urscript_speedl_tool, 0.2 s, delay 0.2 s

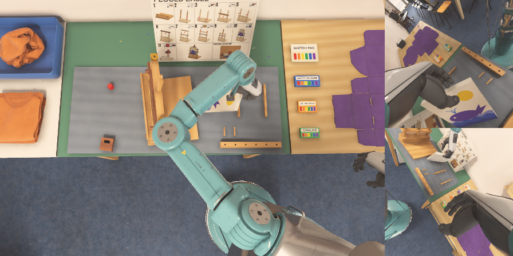R 506 774 -2, 11 94 -33, -30 35 89, 32, tips 15 24 124, 24 71 125, 6 71 125. L 178 924 289, -31 95 3, -95 -31 9, 32, tips 15 -23 124, 23 -71 125, 7 -70 125. Base. Camera 1154, 0 98 18, 100 0 0

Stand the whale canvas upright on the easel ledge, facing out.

speedl(in_tool([0.000, 0.000, 0.000, 0.00, 0.00, 0.00]), a=5) # right
rq_move(169) # right
set_thumb([0.000, 0.000, 0.000]) # right
set_index([0.000, 0.000, 0.000]) # right
set_middle([0.000, 0.000, 0.000]) # right
speedl(in_tool([-0.003, 0.000, 0.003, 0.00, -0.04, 0.01]), a=5) # left
rq_move(170) # left
set_thumb([0.000, 0.000, 0.000]) # left
set_index([0.000, 0.000, 0.000]) # left
set_middle([0.000, 0.000, 0.000]) # left
set_base([0.000, 0.000, 0.00])
